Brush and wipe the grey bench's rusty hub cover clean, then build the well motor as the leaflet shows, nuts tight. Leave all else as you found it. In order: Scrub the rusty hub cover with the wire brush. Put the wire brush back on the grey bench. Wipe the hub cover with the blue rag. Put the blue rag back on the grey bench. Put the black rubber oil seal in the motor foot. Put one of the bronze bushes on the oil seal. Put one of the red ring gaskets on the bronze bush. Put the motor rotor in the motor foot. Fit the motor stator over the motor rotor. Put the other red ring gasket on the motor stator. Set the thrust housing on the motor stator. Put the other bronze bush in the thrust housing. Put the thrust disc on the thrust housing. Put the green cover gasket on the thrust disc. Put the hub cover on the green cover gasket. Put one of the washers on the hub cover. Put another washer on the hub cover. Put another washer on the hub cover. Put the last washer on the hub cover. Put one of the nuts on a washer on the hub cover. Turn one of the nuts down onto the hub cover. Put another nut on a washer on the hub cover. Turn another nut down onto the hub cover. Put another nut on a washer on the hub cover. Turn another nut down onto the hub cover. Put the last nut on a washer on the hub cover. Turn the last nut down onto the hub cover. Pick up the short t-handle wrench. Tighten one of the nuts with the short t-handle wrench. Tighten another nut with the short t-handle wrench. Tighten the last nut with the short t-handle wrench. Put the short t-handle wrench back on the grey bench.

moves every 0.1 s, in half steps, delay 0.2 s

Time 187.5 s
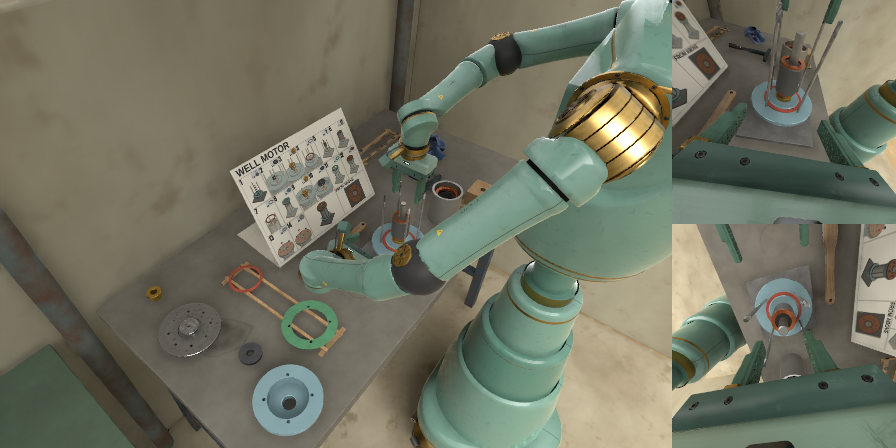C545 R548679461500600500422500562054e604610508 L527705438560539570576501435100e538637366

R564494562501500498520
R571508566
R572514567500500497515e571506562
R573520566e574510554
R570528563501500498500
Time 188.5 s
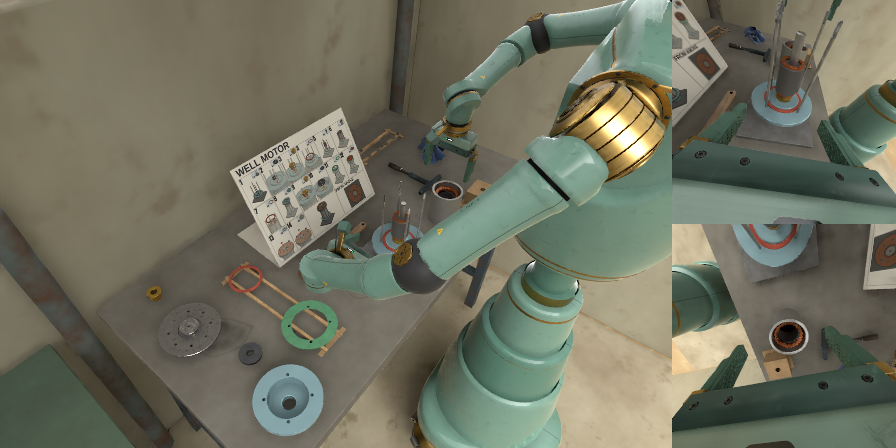C545 R580689492501600500422501562109e636612535 L527705438560539570576501435100e539637366

R522544521
R510534510
R503526502
R500520500
R501514498
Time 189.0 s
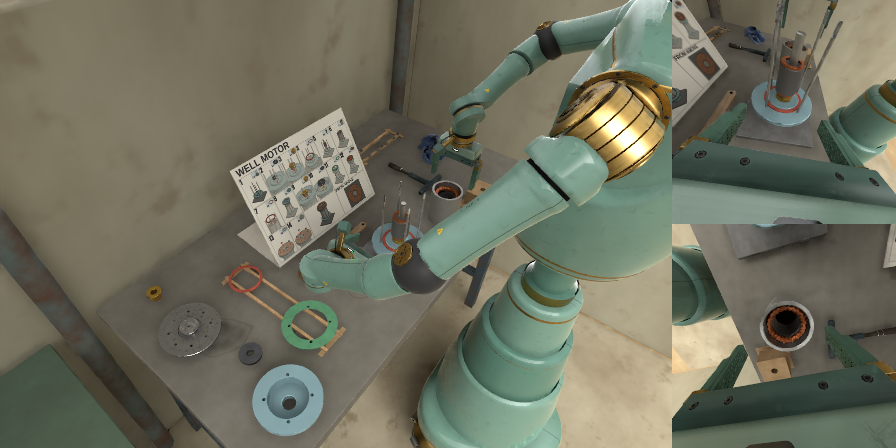C545 R585700497501600500422501562109e641616534 L527705438560539570576501435100e538637366

hold
hold
hold
R497508500
R494518501500500500496
R493530500
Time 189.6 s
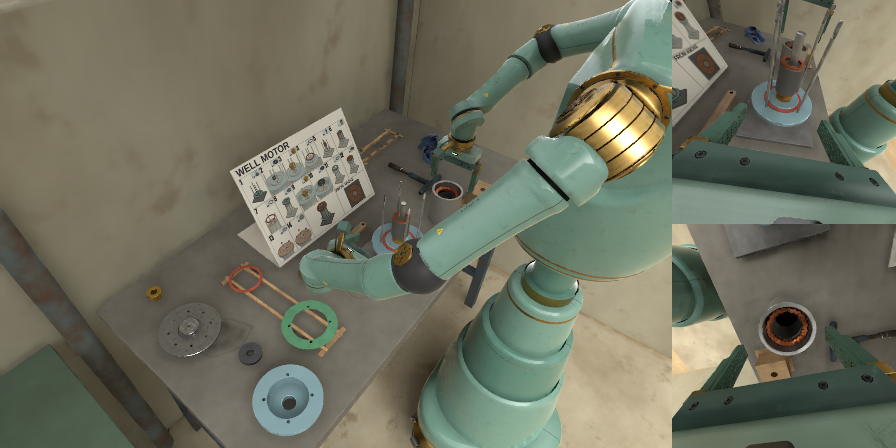C545 R585702497501600500422501562109e641617534 L527705438560539570576501435100e539637366

R493538500
R496540499
R499534502
R500526500
R500520500
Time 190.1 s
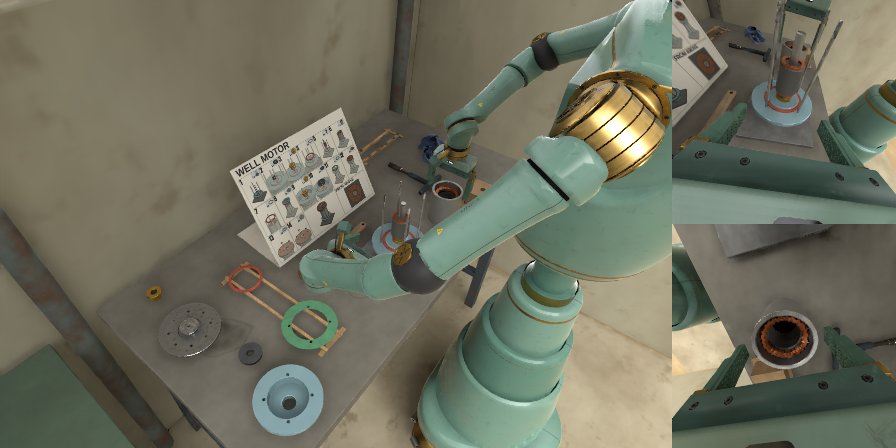C545 R584711497501600500422501562105e639622530 L527705438560539570576501435100e538637366

hold
hold
hold
R500500500500500500460
R500500500500500500460
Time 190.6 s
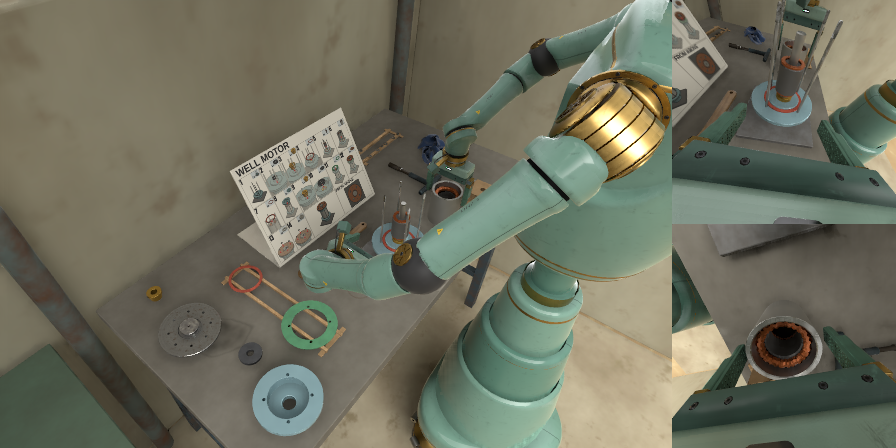C545 R584715497501600500422501562105e639624529 L527705438560539570576501435100e538637366

R501500498500500500460
R500498500500500500490
R500498500500500500490
R500498500500500500490
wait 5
R500494500
R499488502
R500480503
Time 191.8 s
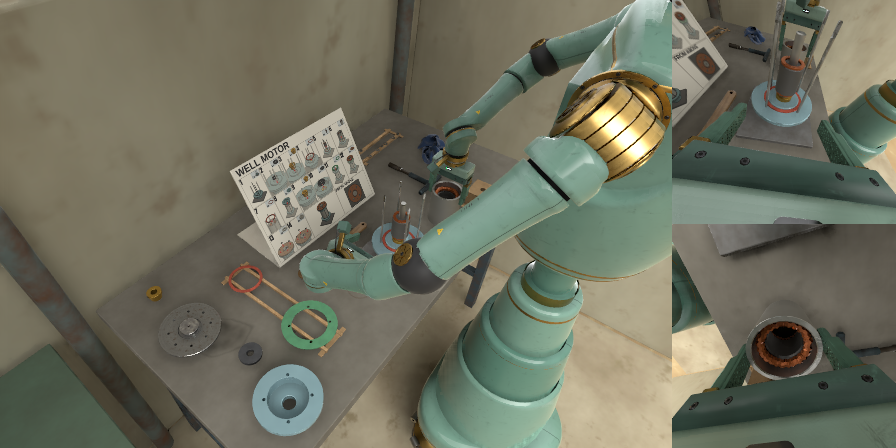C545 R584715497501600500422501562089e639624529 L527705438560539570576501435100e539637366

R500470503
R498460499
R495458496
R498448496
R500456497
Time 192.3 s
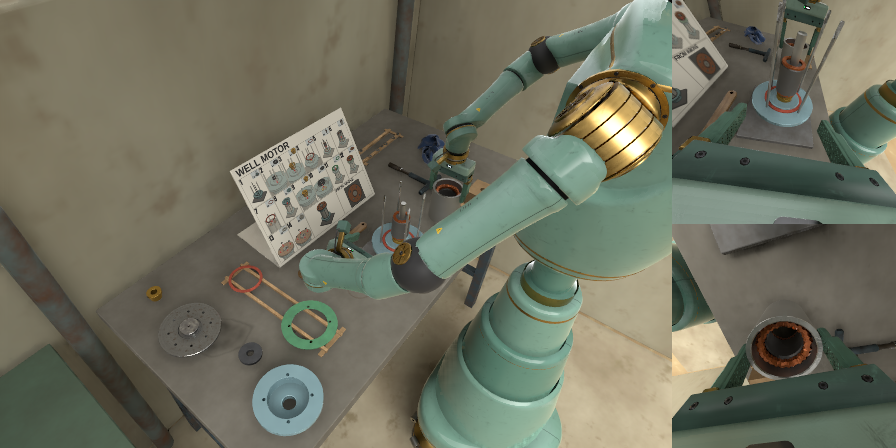C545 R584712498502600500422501562089e640622530 L527705438560539570576501435100e538637366

R500470497
hold
R500484500
hold
R500480497
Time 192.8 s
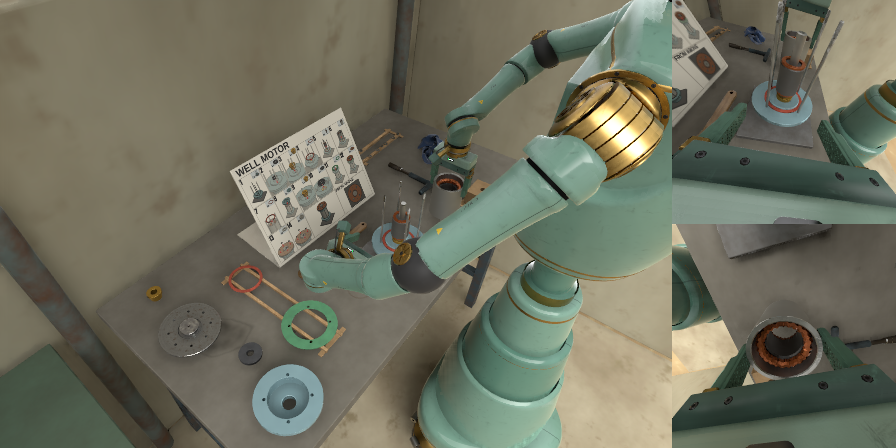C545 R584707498502600500422501562089e640620532 L527705438560539570576501435100e538637366

R498468496
R496450495
R492426494
R490410490
R488404489
R489404487
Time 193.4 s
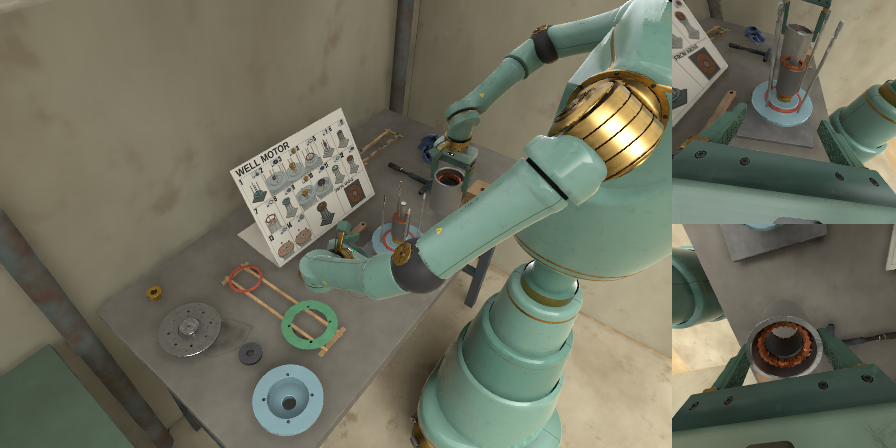C545 R583698497502600500422501562089e639614535 L527705438560539570576501435100e538637366

R491404489
R491404489
R491402489
R488402489
R485404484
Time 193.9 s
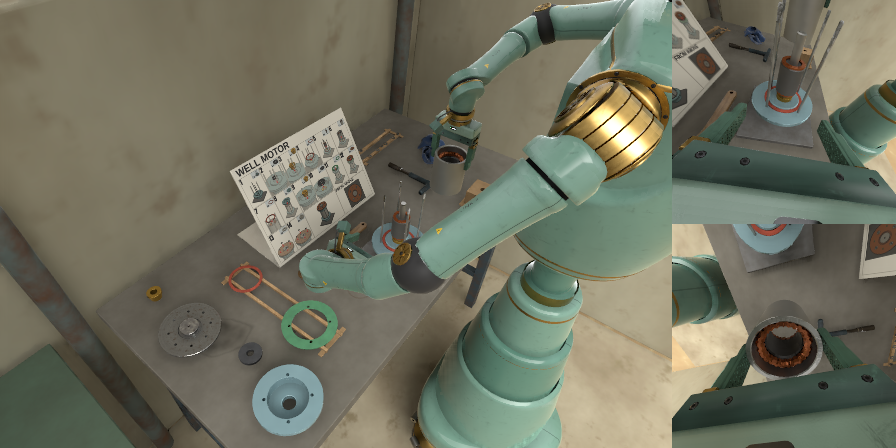C545 R580677495502600500422501562089e636603538 L527705438560539570576501435100e538637366

R481412479
R466424468e462480487
R455438457e448488477
R446446446e436484468
R444448444e435476463
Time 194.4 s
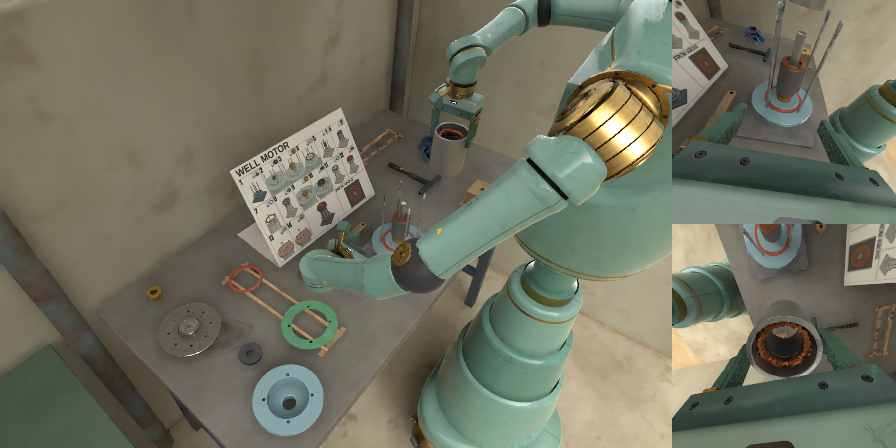C545 R574658490502600500422502562089e628596536 L527705438560539570576501435100e538637366

R448450445e439476461
R452456450e445478460
R458470452e449486461
R460480453e453492459
R464488451e456496458
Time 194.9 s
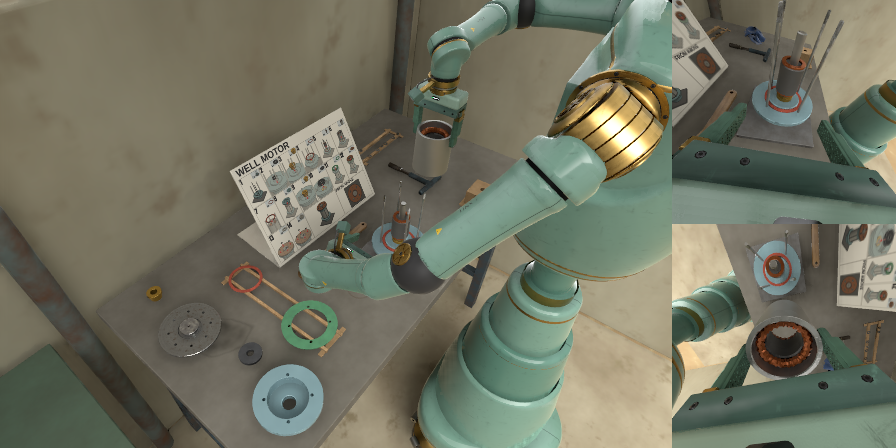C545 R560650476502600500422502562089e612592526 L527705438560539570576501435100e538637366

R465488450e460496456
R467488451e461496455
R465486452e464494454
R469488458e469494458
R474490464e474494464
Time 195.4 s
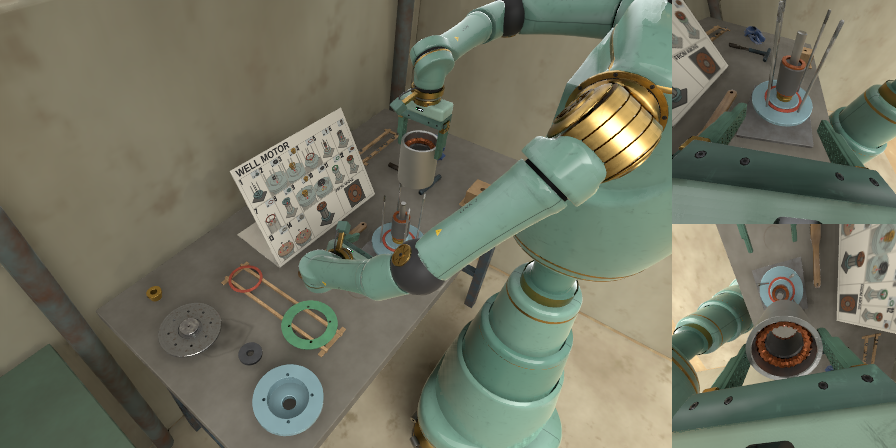C545 R550651464502600500422501562089e602594514 L527705438560539570576501435100e538637366

R486494478e485496477
R497498490e494500491
R503496500e500498497
R504494501e500498500
Re499492502
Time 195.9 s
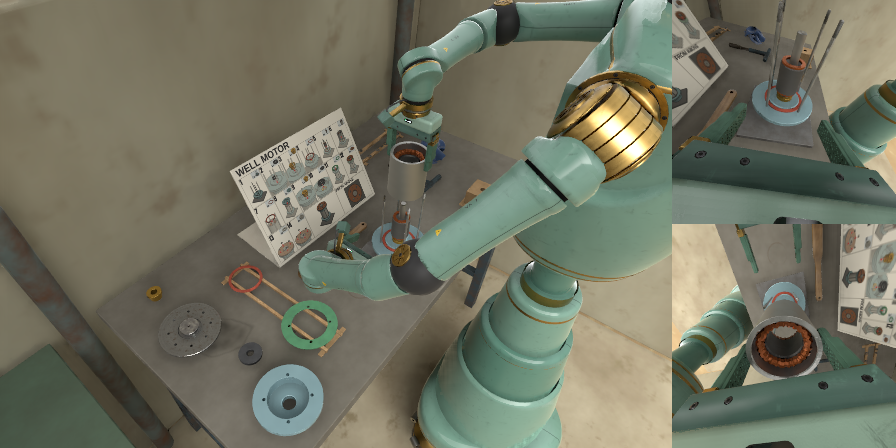C545 R545653458501600500422501562089e599595509 L527705438560539570576501435100e538637366

R504486498
hold
hold
hold
hold
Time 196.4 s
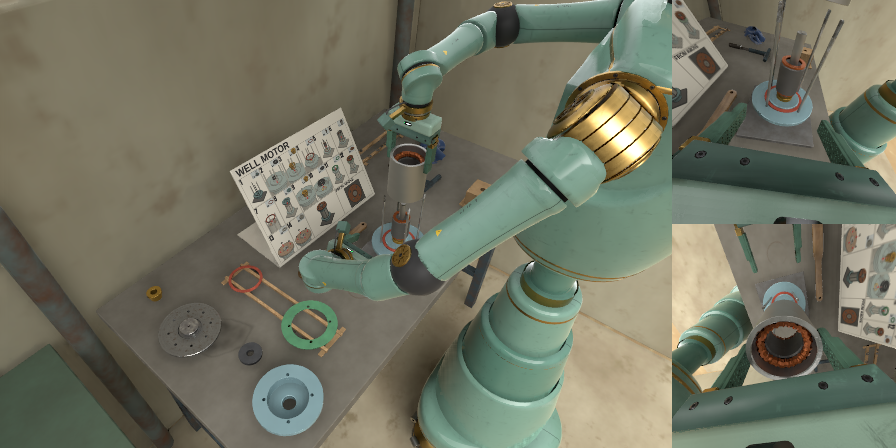C545 R545654458501600500422501562089e599596509 L527705438560539570576501435100e538637366

hold
R504484498
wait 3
R504486498
R504490498
R503498500
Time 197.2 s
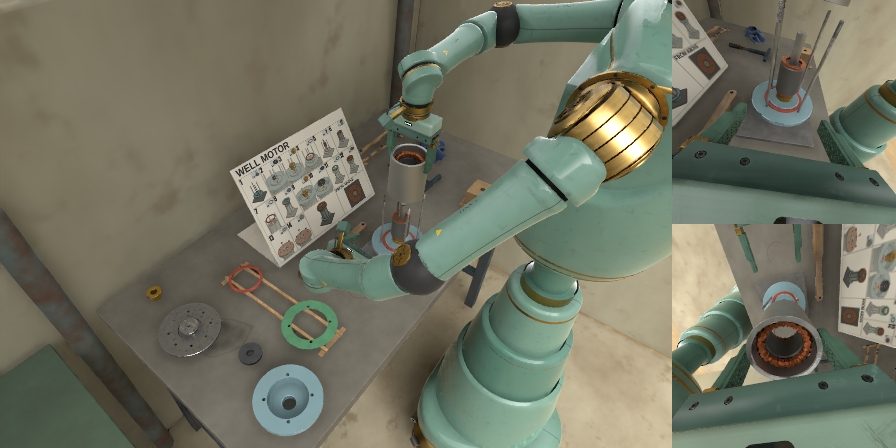C545 R545655458501600500422501562089e599596509 L527705438560539570576501435100e538637366

R503500500
R503502500
R503504500
R503512500
R504518498
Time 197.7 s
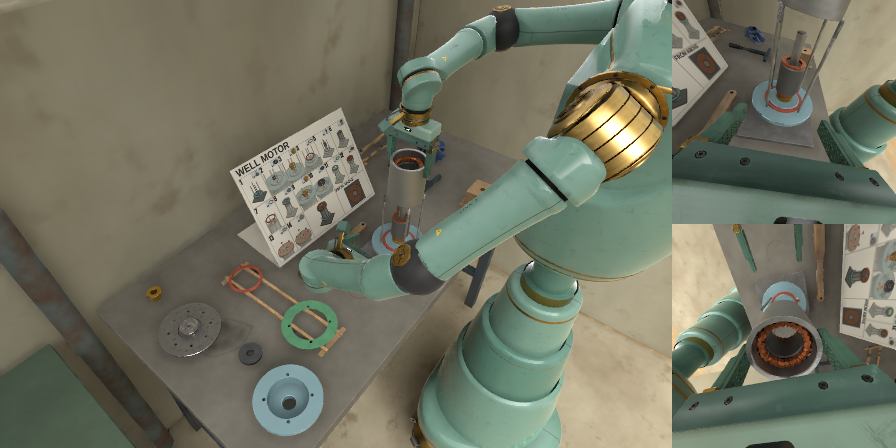C545 R545659458501600500422501562089e599598508 L527705438560539570576501435100e538637366

R504522498
R503524500
R503522500
R503520500
R502512497
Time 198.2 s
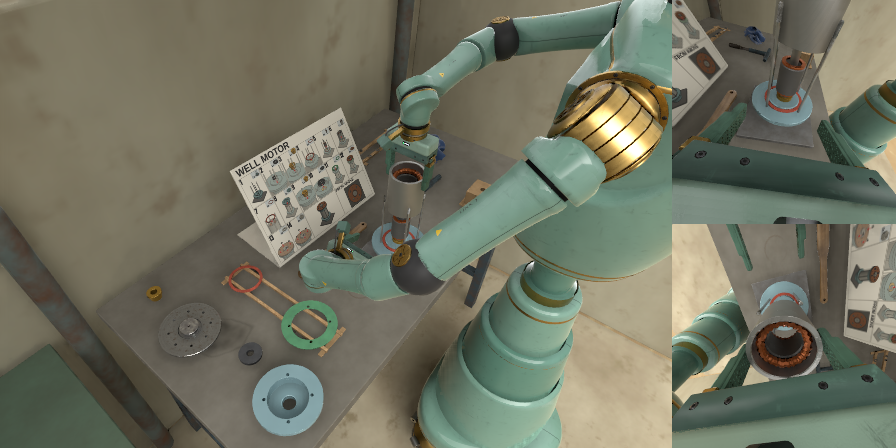C545 R545669458501600500422501562089e600604507 L527705438560539570576501435100e538637366

R504506498
R502502497
R504502498
R503496500
R503492500
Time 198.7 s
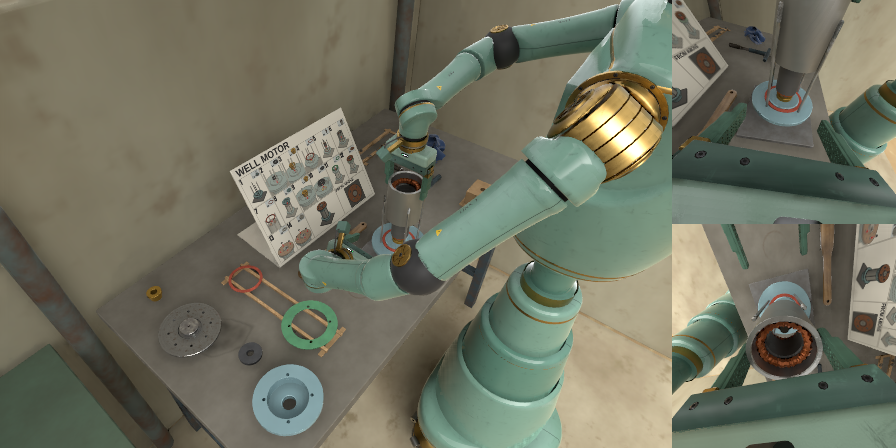C545 R545676458501600500422501562089e601608505 L527705438560539570576501435100e538637366

hold
hold
hold
R502486497
R502488497
R501492498
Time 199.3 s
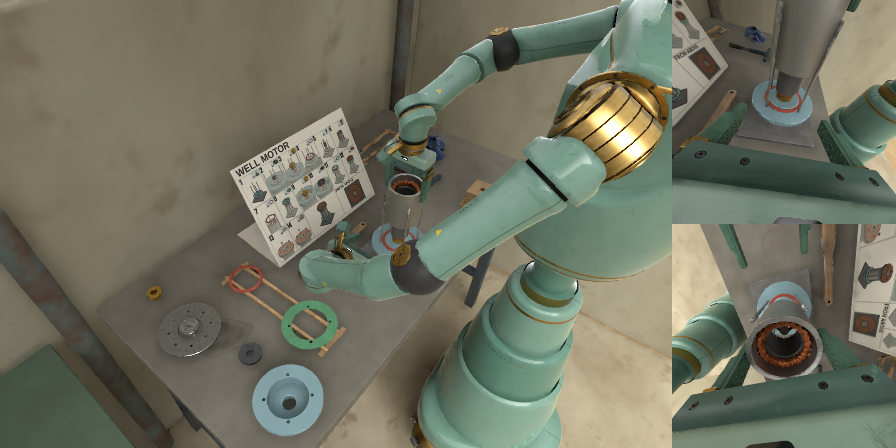C545 R545677458501600500422501562089e601608505 L527705438560539570576501435100e538637366

R503494500
R503496500
R503496500
R501494498
R501494498
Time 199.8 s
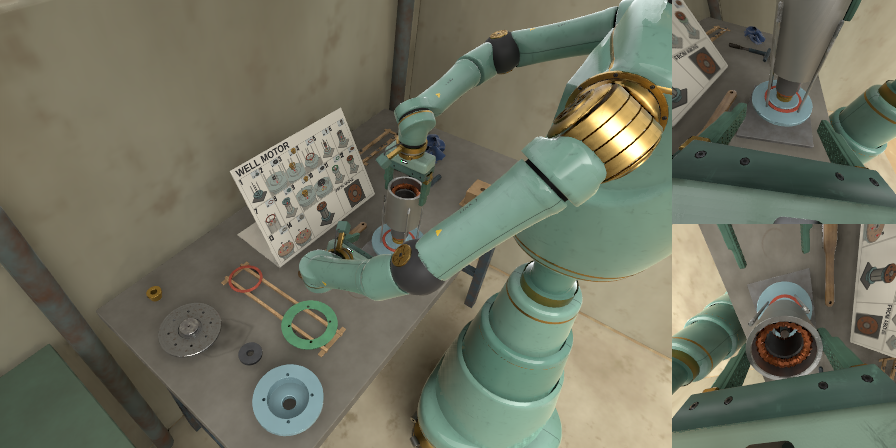C545 R545680458501600500422501562089e601610504 L527705438560539570576501435100e538637366

R501492498
R503490500
hold
hold
hold
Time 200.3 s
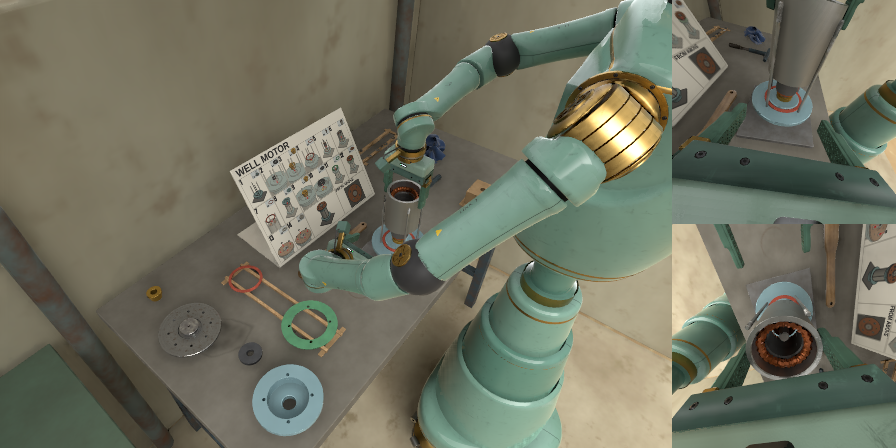C545 R545682458501600500422501562089e601611503 L527705438560539570576501435100e538637366

R501486498
R503490500
R503494500
R503494500
R501494498
R502494497
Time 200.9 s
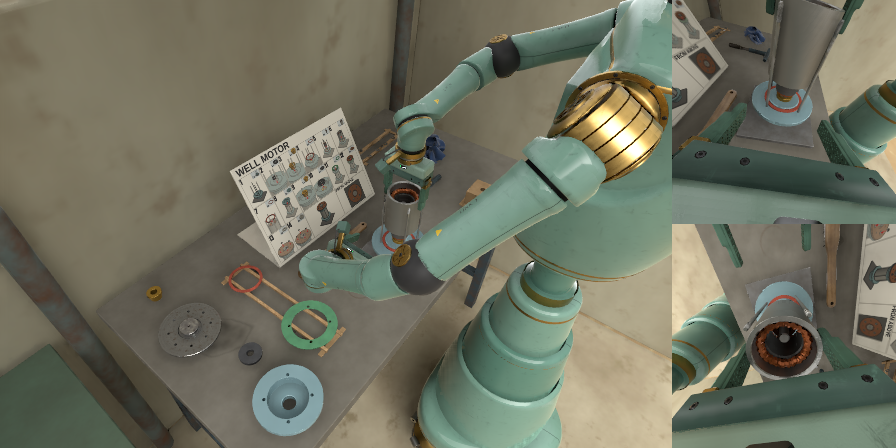C545 R545684458502600500422501562089e601612503 L527705438560539570576501435100e538637366

R502492497
R503490500
hold
hold
hold
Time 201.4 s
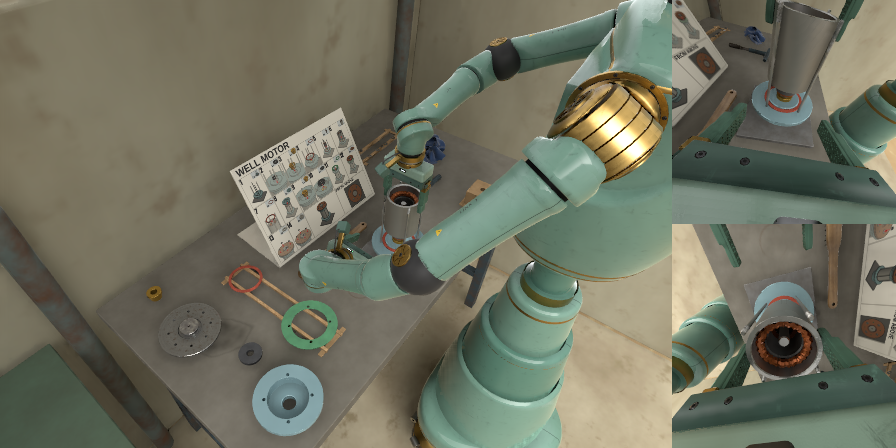C545 R545686458501600500422501562089e602613502 L527705438560539570576501435100e538637366

R501490498
R502496497
R504502498
R503506500
R503510500
R501510498
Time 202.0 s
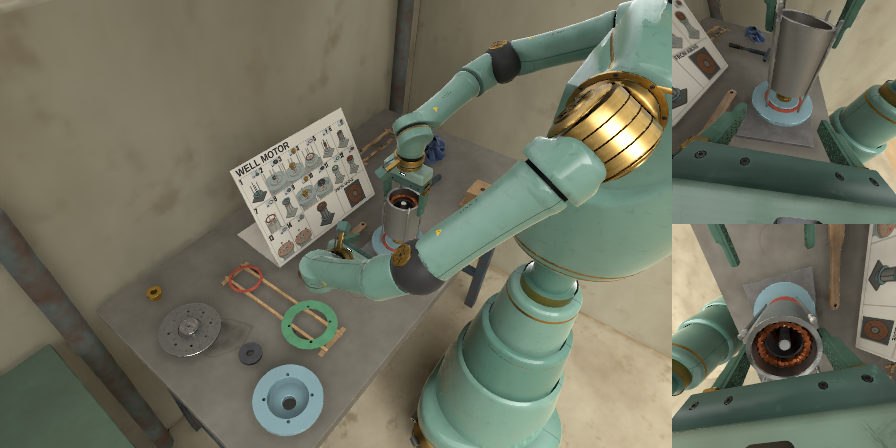C545 R545689458501600500422501562089e602615501 L527705438560539570576501435100e538637366

R501506498
R501504498
R504502498
R503498500
R500494500
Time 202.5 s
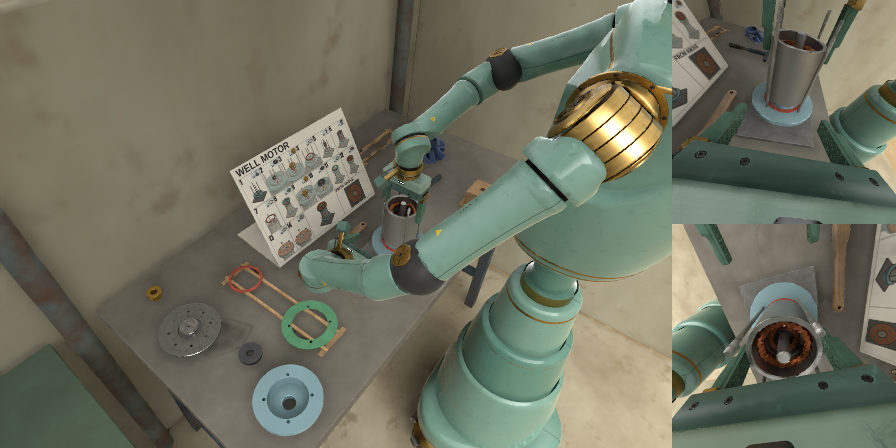C545 R545695458502600500422501562089e603618498 L527705438560539570576501435100e538637366

R501492498
hold
hold
hold
R503484500
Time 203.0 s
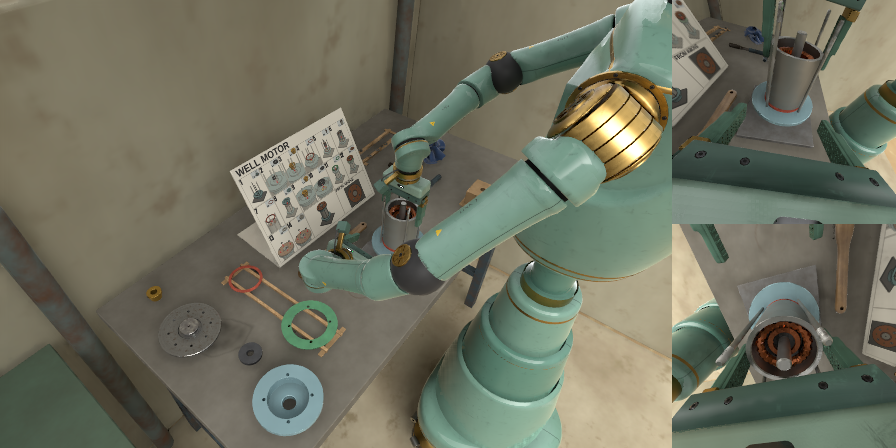C545 R545697458501600500422501562089e603619497 L527705438560539570576501435100e538637366

R503488500
R501490498
R501492498
R503490500
R503490500
R503492500
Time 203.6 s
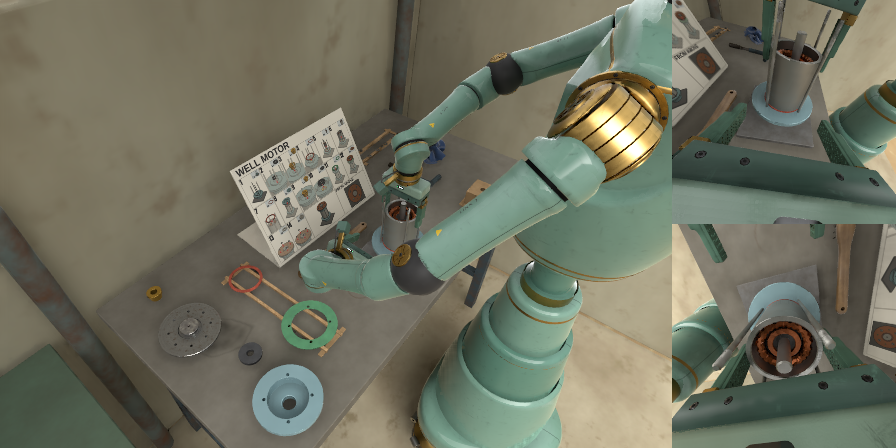C545 R545699458501600500422501562089e603619497 L527705438560539570576501435100e538637366

R503494500
R502496501
R502498501
hold
hold
hold
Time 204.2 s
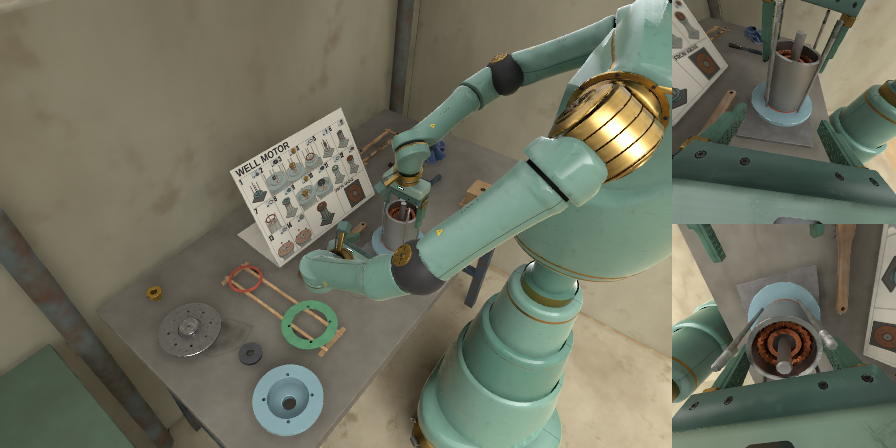C545 R545699458501600500422501562089e603619496 L527705438560539570576501435100e538637366

R503496500
R503494500
R502492501
R502488501
R502486501
R500498500500500500514
R500498500500500500511
hold
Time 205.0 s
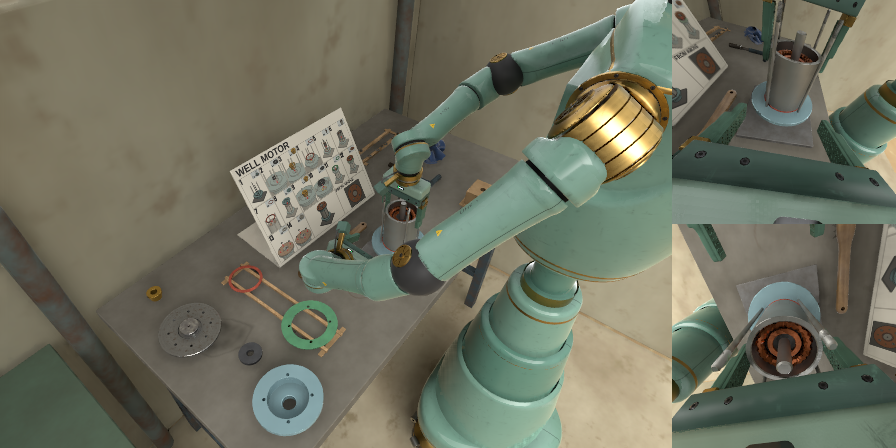C545 R545699458501600500422501562089e603619497 L527705438560539570576501435100e538637366

hold
R502500501
R503496500
R503488500
R503482500
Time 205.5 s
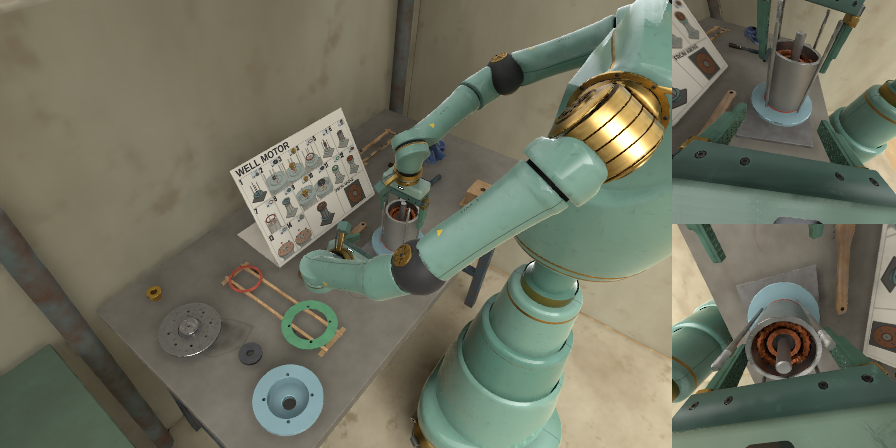C545 R545698458501600500422501562100e603619497 L527705438560539570576501435100e538637366

R500480500
R500480500
R500484500
hold
hold
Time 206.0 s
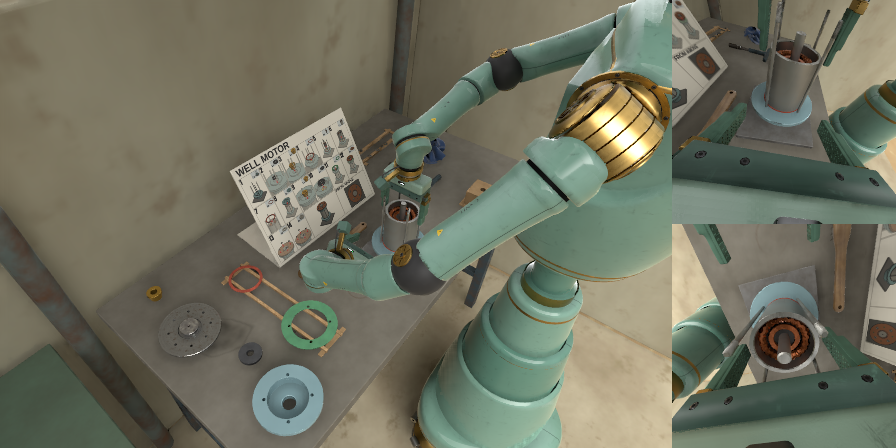C545 R545694458501600500422501562100e602617499 L527705438560539570576501435100e538637366

hold
hold
hold
R500500500
R497500500
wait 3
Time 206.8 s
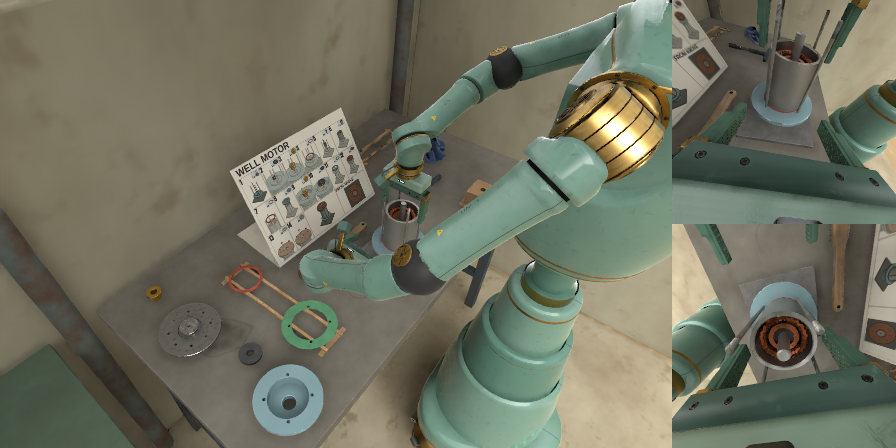C545 R545694458501600500422501562100e602617498 L527705438560539570576501435100e538637366

R503482500 L498498499498506506500
R503464500 L497498498499512512500
R502444501 L495500496497518518500e495494506
R502430501 L495502494495524524500e492494507
R502424501 L492500494496526526500
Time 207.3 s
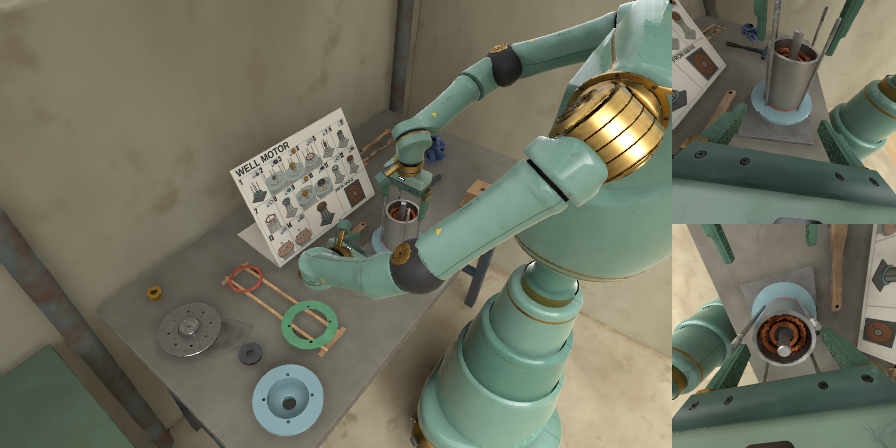C545 R545689458501600500422501562100e601613501 L527705438561543566572504431100e537636366

R505430504498500503500 L490498493496526526500
R515450513490502510500e528492550 L491500491496526526500
R526472522481504516500 L490500493496526526500
R535486530477506521500 L492498494496526526500
R538492533475506524500 L492498494496526526500
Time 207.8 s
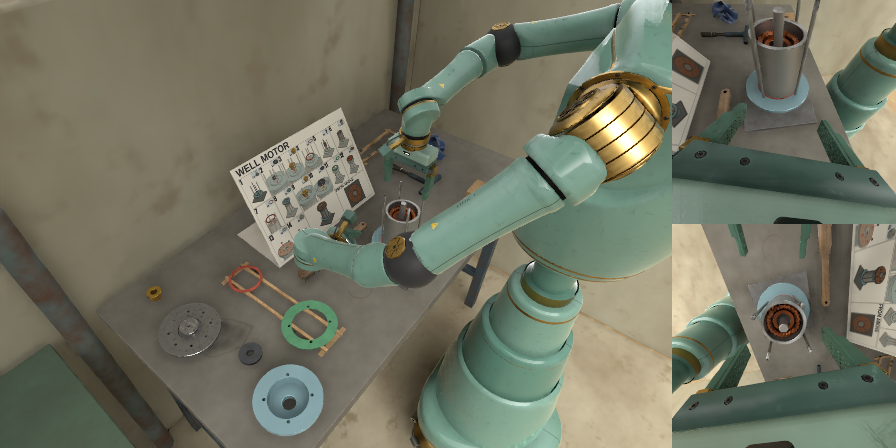C545 R547673460496600496422500563100e606608513 L525705436563560550551516416100e534633367

R539496531474506523500 L490500493496526526500
R540498529472506524500 L488500493496526526500
R537502527474506526500 L488498493497526525500
R534506525474506526500 L488498493497526525500
R531514522475506524500 L489500492496526526500
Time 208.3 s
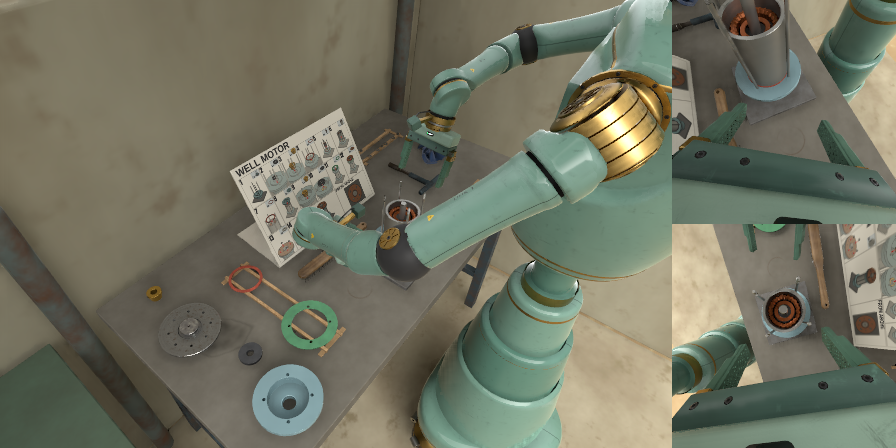C545 R557670468474593474426498567100e631617529 L522705434557576533526522406100e531629367

R531520522472506524500 L489500492496526526500
R530522520472506524500 L488498493496526526500
R530522520474506526500 L486498495496526526500
R531520518474506526500 L488498493496526526500
R530520520475506524500 L486498495497526525500
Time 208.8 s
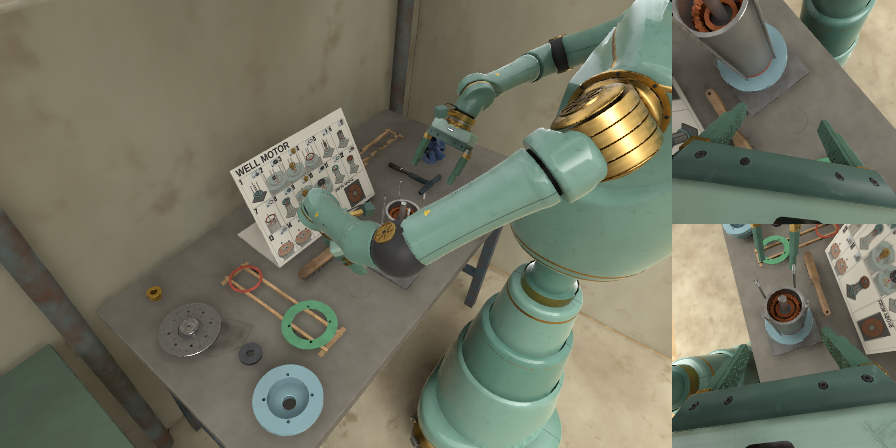C545 R565674474453577456430498572100e657625532 L518705433543588518497521402100e529627367

R525516516480504520500 L485498494496526526500
R518510513485504517500 L485498494496526526500
R509506509491504509500 L485498494496526526500
L486496495494526525500
L486496495494526525500
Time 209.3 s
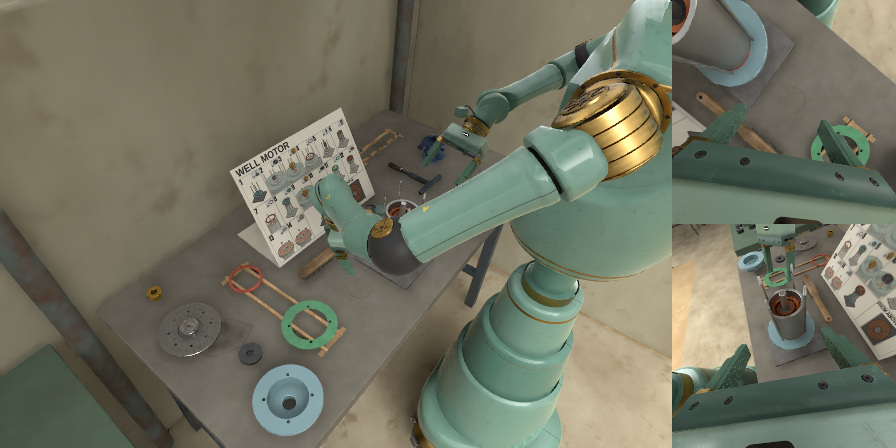C545 R572678479439559447434499575100e671626532 L515704431524597507470514406100e528625366

L485496497497524525500
L487496498497520520500
L491496499498516516500
hold
hold
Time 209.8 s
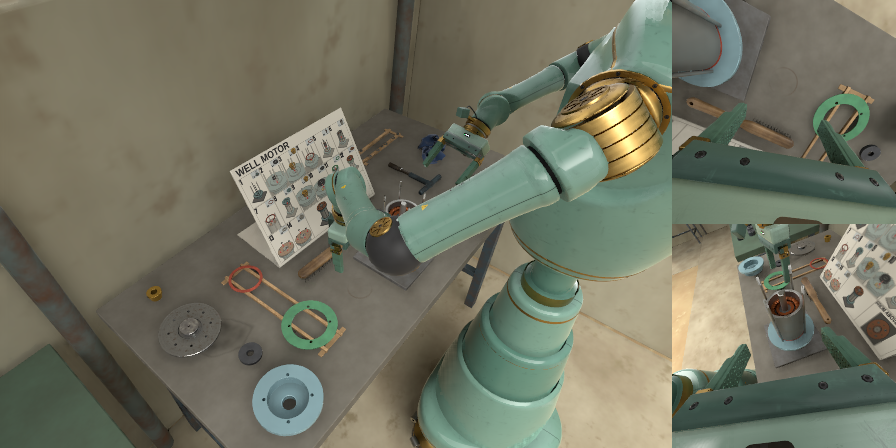C545 R572678479439558447434499575100e671627532 L511703431504600500449502414100e527624365

hold
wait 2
B500501500
R503500502 B500502499
R503500502 B500503499
R505498504500498500500 B500503499
